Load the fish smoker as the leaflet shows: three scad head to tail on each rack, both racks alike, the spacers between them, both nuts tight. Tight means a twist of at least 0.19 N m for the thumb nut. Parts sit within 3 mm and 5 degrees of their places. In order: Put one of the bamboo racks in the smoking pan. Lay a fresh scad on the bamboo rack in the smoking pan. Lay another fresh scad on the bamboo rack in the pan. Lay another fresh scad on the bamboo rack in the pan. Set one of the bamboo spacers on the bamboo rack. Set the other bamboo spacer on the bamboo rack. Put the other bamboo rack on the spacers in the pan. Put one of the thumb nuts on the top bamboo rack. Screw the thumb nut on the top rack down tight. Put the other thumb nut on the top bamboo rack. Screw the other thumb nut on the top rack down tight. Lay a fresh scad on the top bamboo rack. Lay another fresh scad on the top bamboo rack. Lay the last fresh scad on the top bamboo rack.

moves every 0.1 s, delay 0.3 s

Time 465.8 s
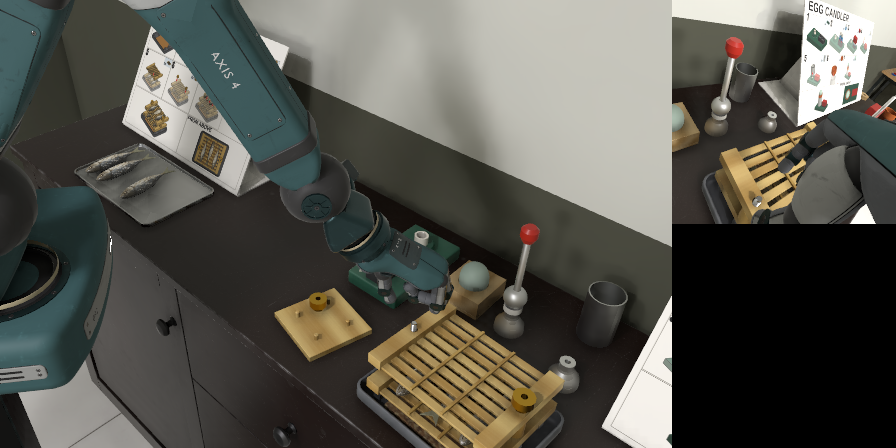C537 R522649412503596527597504475026t515518624i515575626m506543574e444524397

R472508531500491502500i499507501m500500501
R473510530500491502500
R474512529500491501500t500499500
R476517527500492502500
R480520523500493502500
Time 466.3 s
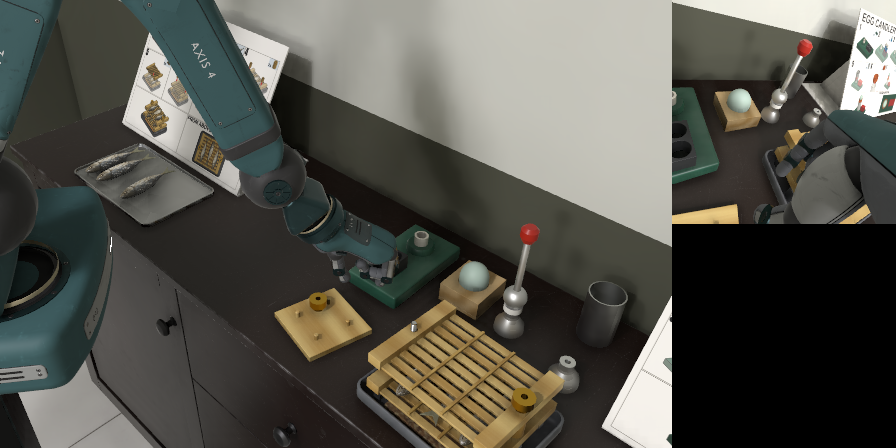C537 R507654427496596526599506491023t515520624i515573625m506543574e441524402

R483524519500494501500
R486527515501496501500
R490529511501498501500
R495527506
R498516503500499500500
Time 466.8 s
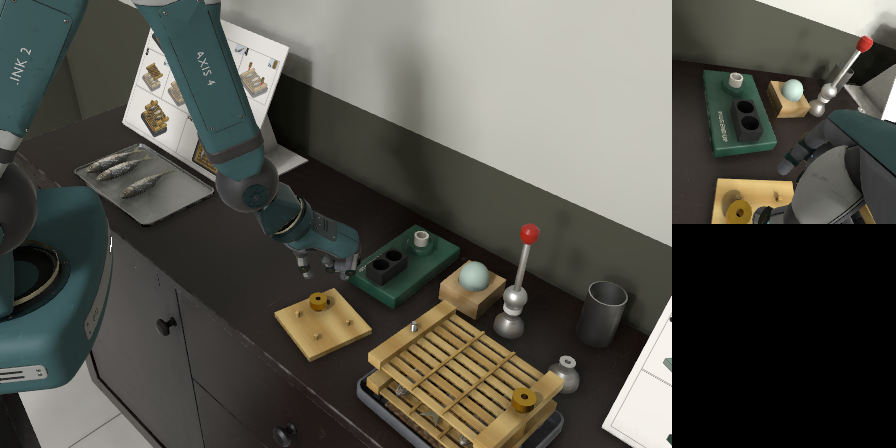C537 R495665439491596525600508505024t515520624i515574626m506543574e449529411

R499505501
hold
hold
R501504499
R501508498
